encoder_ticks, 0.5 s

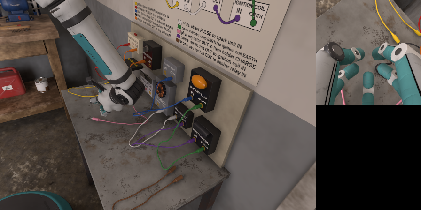R joints 34 58 92 47 70 -45, 536 -115 82, 6 78 -62, 93 -26 -24, 30, tips 0 -23 146, 22 -7 146, 14 19 146, -14 19 147, -22 -7 146. Torso joints 750. Base. Camera 216 -711 553, 59 55 -59, 71 -70 5
2435,2708,3097,2579,2842,1540,30,0,-23,146,22,-7,146,14,19,146,-14,19,147,-22,-7,146,750,0,0,2048

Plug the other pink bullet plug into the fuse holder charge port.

2393,2733,3035,2427,2872,1482,30,0,-22,146,22,-7,146,14,19,146,-14,19,146,-22,-8,146,750,0,0,2048
